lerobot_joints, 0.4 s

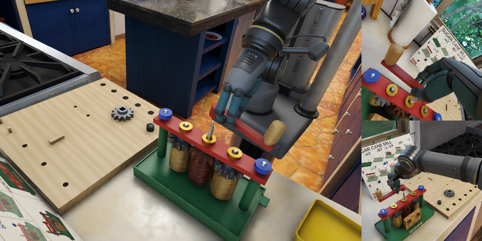R joints -9 5 11 91 -17 50 27, 515 127 226, 0 0 -100, 100 -2 0, 11, tips 14 26 104, 19 49 105, 4 50 105. Torso joints 532. Base. Camera 846 267 471, -63 -48 -61, -67 74 11
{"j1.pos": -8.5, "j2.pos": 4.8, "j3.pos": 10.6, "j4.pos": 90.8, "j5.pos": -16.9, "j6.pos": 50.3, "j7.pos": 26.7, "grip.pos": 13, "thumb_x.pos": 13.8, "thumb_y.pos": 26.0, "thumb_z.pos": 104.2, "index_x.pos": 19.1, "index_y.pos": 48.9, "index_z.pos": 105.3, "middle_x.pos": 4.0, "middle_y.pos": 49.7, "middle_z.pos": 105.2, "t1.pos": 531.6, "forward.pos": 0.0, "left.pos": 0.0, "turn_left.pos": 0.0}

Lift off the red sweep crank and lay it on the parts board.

{"j1.pos": -6.4, "j2.pos": 3.1, "j3.pos": 9.4, "j4.pos": 87.9, "j5.pos": -13.3, "j6.pos": 53.9, "j7.pos": 21.3, "grip.pos": 0, "thumb_x.pos": 16.0, "thumb_y.pos": 44.7, "thumb_z.pos": 97.3, "index_x.pos": 17.3, "index_y.pos": 36.2, "index_z.pos": 100.2, "middle_x.pos": 4.1, "middle_y.pos": 42.9, "middle_z.pos": 102.3, "t1.pos": 531.6, "forward.pos": 0.2, "left.pos": 0.0, "turn_left.pos": 0.0}
